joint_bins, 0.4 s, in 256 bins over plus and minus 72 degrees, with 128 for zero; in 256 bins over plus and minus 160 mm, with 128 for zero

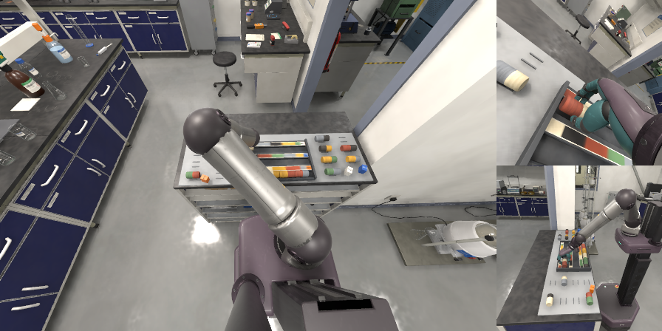R joints -50 57 -42 107 -55 -17 92, 568 138 60, 0 0 -100, 100 -1 0, 29, tips 14 25 124, 23 69 125, 6 69 125, -10 43 56, -22 42 51. Torso joints 817. Base. Camera 10 153 796, 51 -2 -86, -4 -100 0

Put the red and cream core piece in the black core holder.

127 131 128 127 132 127 127 39 128 128 128 128 128 128 128 128 128 128 128 128 128 128 128 128 128 128 128
